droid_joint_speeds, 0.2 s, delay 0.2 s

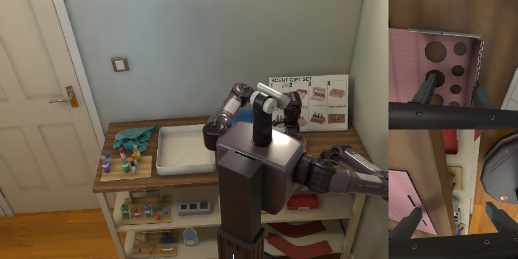R joints 59 52 -82 114 -55 -5 12, 387 -57 -2, 0 53 -85, -76 -55 -34, 110. L joints 93 14 -115 65 -69 13 88, 580 106 12, 0 -1 -100, 81 58 0, 56. Torso joints 681. Base. Camera -945 -507 1440, 60 50 -63, 58 -81 -9

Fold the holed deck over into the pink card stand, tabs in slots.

[0.00, 0.00, 0.00, 0.00, 0.00, 0.00, 0.00, 0.00, 0.09, 0.04, 0.05, 0.08, -0.09, 0.02, 0.02, 0.51, 0.000, 0.000, 0.000, 0.00]
